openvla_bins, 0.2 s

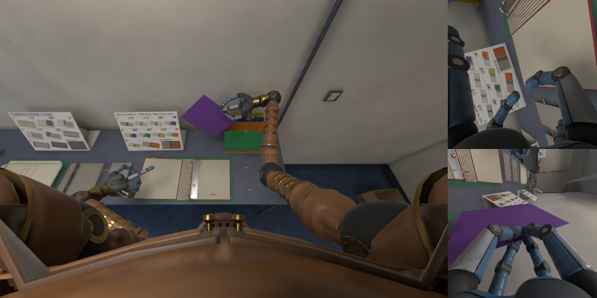R -8 -226 870, -96 15 23, -20 -96 -21, 3, tips 0 -14 177, 11 -3 176, 2 9 178, -7 -1 178. L -507 153 884, 29 -22 93, 44 90 8, 24, tips 0 22 162, 143 0 160, 0 -22 163, -146 0 158. Base. Head 0 60. Camera 1011, 0 -49 -87

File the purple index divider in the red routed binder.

104 134 122 113 112 147 0 128 128 128 129 129 128 128 128 128 128 128 128 128 128 128 128 128 128 31 128 128 128 128 128 128 128 128 128 128 128 128 128 128 128 128 128
